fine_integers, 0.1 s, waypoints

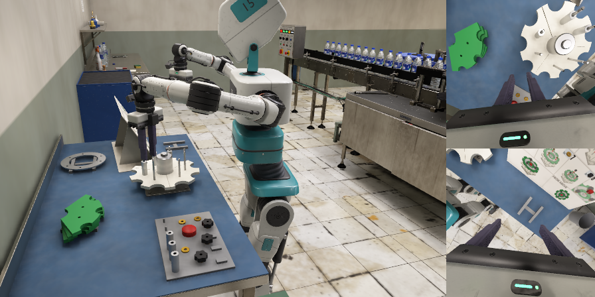R 360 -380 259, 0 0 -100, 66 -76 0, 108. L 475 189 208, 1 -1 -100, -62 -79 0, 34. Base. Camera 324 1375 699, -9 -92 -37, -100 10 1
35964,-37982,25859,-29428,-10993,-2,10802,47458,18884,20828,29667,-10234,147,3370,0,0,0

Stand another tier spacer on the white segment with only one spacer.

35973,-37956,25863,-29506,-10908,-17,10802,44173,30329,18762,29676,-10248,-48,3370,-15,-1,2
